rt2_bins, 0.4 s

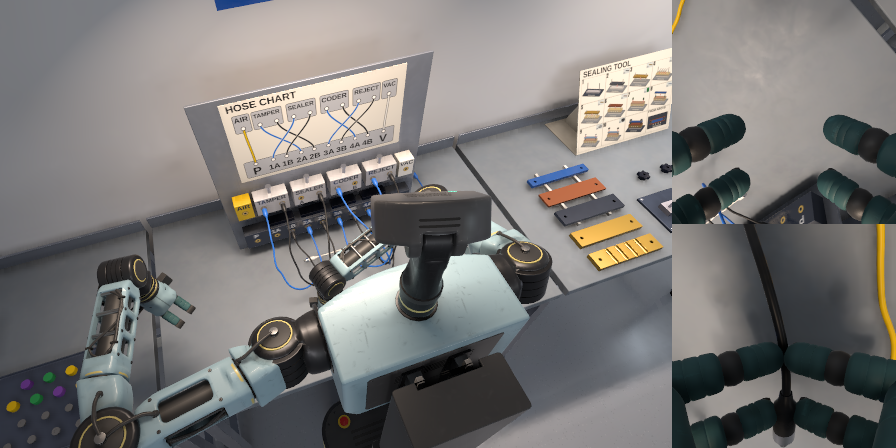R 264 98 45, 0 -1 -100, -96 26 0, 0, tips 19 -8 108, 19 8 108, -19 12 107, -19 -11 107. L 331 462 221, 9 -12 -99, 76 65 -1, 40, tips 19 28 113, 19 -28 113, -19 -28 112, -19 28 112. Base. Camera -204 205 1115, 58 -16 -80, -32 -95 -4

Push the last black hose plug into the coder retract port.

0 120 120 210 129 127 33 255 128 128 128 128 128 128 128 128 128 128 128 128 128 128 128 128 128 128 162 128 128 128 128 128 128 128 128 128 128 128 128 128 128 128
